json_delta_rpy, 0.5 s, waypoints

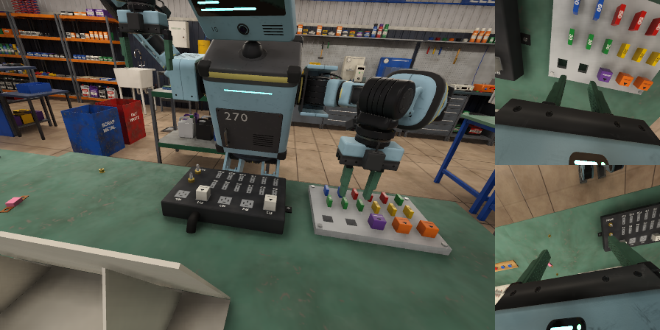R 350 -253 335, 0 0 -100, 0 100 0, 110. L 508 313 107, 0 0 -100, 0 100 0, 42. Base. Camera 969 126 371, -89 -12 -44, -17 98 6

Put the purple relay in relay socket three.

{"right": {"position": {"x": 0.1, "y": 0.0, "z": -0.1}}, "left": {"position": {"x": -3.7, "y": 70.0, "z": -25.1}, "rotation": {"roll": 0.2, "pitch": 0.0, "yaw": 0.1}}, "base": {"forward": -0.2, "left": 0.2, "turn_left": 0.0}}
